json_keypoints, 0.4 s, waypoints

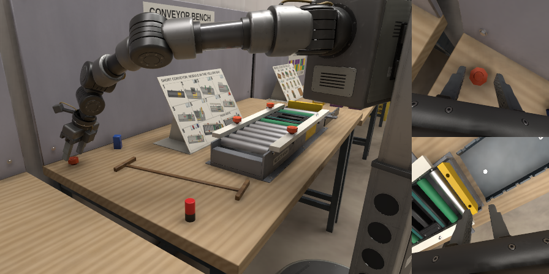R 410 -339 1047, 0 0 -100, 0 -100 0, 30. L 591 725 859, 38 27 -88, 56 -83 0, 50. Base. Camera -358 888 1214, 76 -56 -33, -60 -80 1
{"right": {"points": [409.8, -339.4, 1166.8, 410.2, -314.7, 1046.8, 410.0, -364.3, 1046.8]}, "left": {"points": [545.3, 692.7, 965.1, 611.3, 695.5, 858.9, 571.6, 753.6, 859.1]}, "base": [0.0, 0.0, 0.000]}

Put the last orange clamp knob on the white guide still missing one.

{"right": {"points": [409.8, -339.5, 1166.8, 410.2, -314.7, 1046.8, 410.0, -364.3, 1046.8]}, "left": {"points": [545.9, 692.0, 944.5, 612.0, 694.9, 838.4, 572.3, 753.0, 838.6]}, "base": [0.2, 0.0, 0.000]}
